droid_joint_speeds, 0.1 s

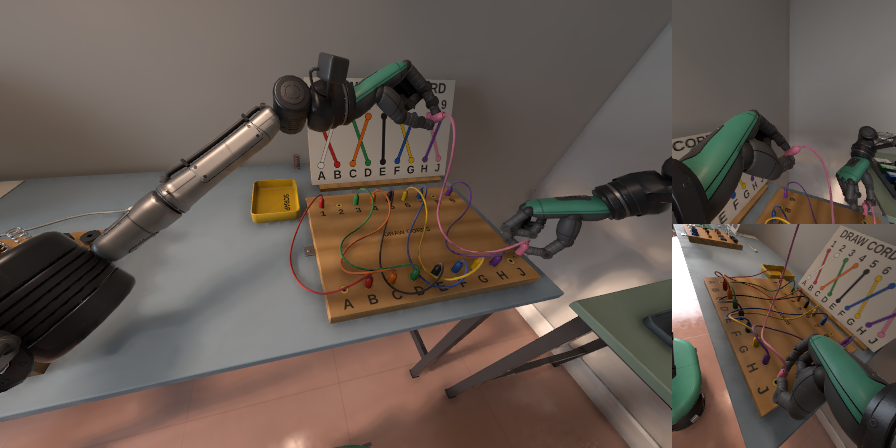R joints 110 102 -93 98 130 -75 -44, 417 -434 850, -19 27 -94, 76 65 3, 2, tips 18 33 107, 18 56 109, 7 45 63, -10 43 56, -21 42 51. L joints 88 5 -57 74 112 -31 -9, 561 -248 1052, -23 -86 -46, -55 50 -66, 1, tips 15 -34 125, 16 -57 125, 7 -45 63, -10 -43 56, -22 -42 51. Torso joints 129. Base. Camera 214 -18 1165, 71 -18 -69, -19 -98 6

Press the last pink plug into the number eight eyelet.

[-0.04, 0.03, -0.03, 0.02, 0.01, 0.05, -0.05, 1.00, 0.000, 0.000, 0.000, 0.000, 0.000, 0.000, 0.000, 0.000, 0.000, 0.000, 0.000, 0.000, 0.000, 0.000, 0.000, 0.00, 0.00, 0.00, 0.00, 0.00, 0.00, 0.00, 1.00, 0.000, 0.000, 0.000, 0.000, 0.000, 0.000, 0.000, 0.000, 0.000, 0.000, 0.000, 0.000, 0.000, 0.000, 0.000, 0.000, 0.000, 0.000, 0.00]
